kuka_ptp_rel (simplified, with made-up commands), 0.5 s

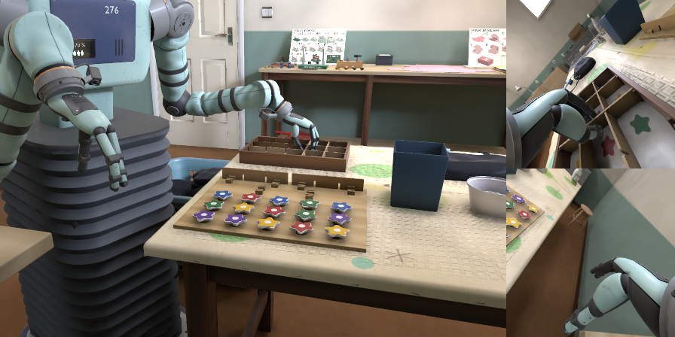R joints 24 15 -6 140 69 -151 83, 419 -197 171, 0 0 -100, 100 0 0, 81, tips 13 -10 103, 18 89 104, 3 89 105. L joints -19 19 30 122 40 -66 33, 323 502 31, 17 6 -98, -85 -50 -18, 12, tips 12 -27 104, 17 -51 105, 3 -52 106. Torso joints 192. Base. Camera 936 -476 364, -61 73 -32, 77 64 0

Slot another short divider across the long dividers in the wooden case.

L: PTP_REL {A1 -0.02, A2 0.58, A3 0.52, A4 0.98, A5 0.97, A6 -1.48, A7 0.88}
L: GRIP(12.2)
